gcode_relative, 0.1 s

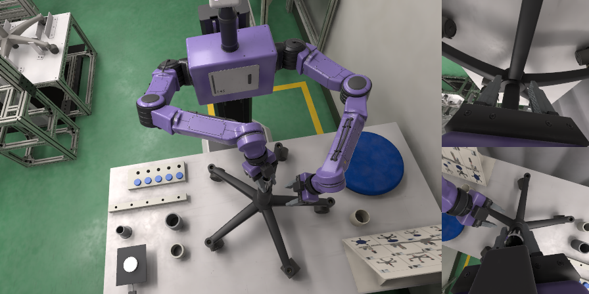R 580 38 347, 38 20 -90, 49 -87 1, 31. L 588 131 197, -8 -48 -87, 99 -16 0, 58. Base. Camera 862 -68 1211, -45 -3 -89, 13 99 -9

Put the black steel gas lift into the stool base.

T1 G91 G1 X0.6 Y0.2 Z-1.0 A0.0 B0.0 C0.0 S56.4
